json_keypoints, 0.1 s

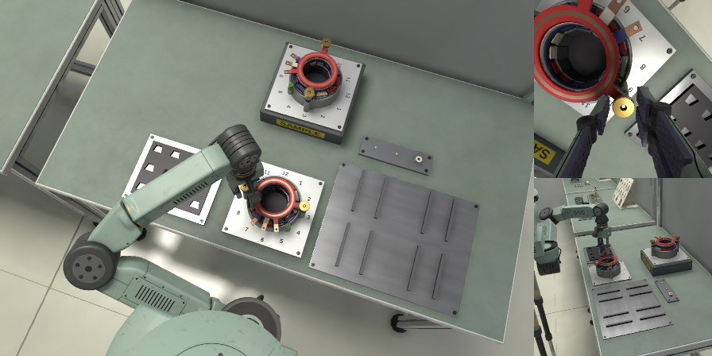R 546 128 118, 0 0 -100, -66 75 0, 32. Base. Camera 246 -37 1193, 30 11 -95, 33 -94 0
{"arm": {"points": [546.5, 128.1, 238.1, 563.3, 108.6, 118.0, 528.6, 147.9, 118.2]}, "base": [0.0, 0.0, 0.000]}

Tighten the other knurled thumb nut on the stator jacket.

{"arm": {"points": [546.5, 128.2, 238.0, 571.2, 120.1, 118.0, 521.5, 136.7, 118.1]}, "base": [0.1, 0.0, 0.000]}
